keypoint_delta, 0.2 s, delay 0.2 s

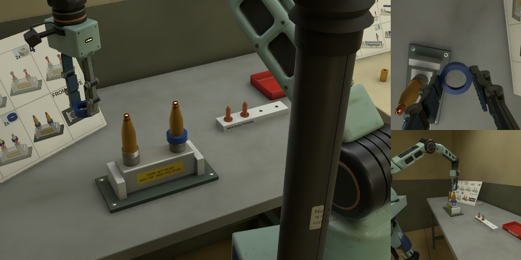R -250 569 970, 0 100 -2, -77 1 63, 45. Base. Camera 775, -1 55 83, 100 2 0

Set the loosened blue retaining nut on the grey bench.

R480565509453500486546499515 B500500500
